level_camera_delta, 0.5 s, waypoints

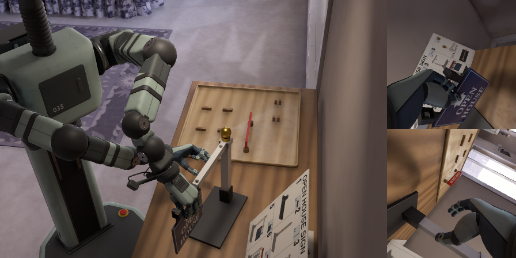R -24 1048 1047, 81 42 -41, 45 0 89, 51, tips 13 7 105, 20 71 105, 5 71 105, -9 34 55. L -71 953 785, 3 100 6, -79 -1 61, 1, tips 12 -30 104, 17 -45 105, 2 -43 105, -10 -43 101. Base. Camera 1918, -3 65 76, 100 5 0

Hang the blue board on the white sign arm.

R500500500500501501499t500501500i500499500m500500500r500500500 L504498506500500500499t499488496i500506498m501506497r500500500 B500500500
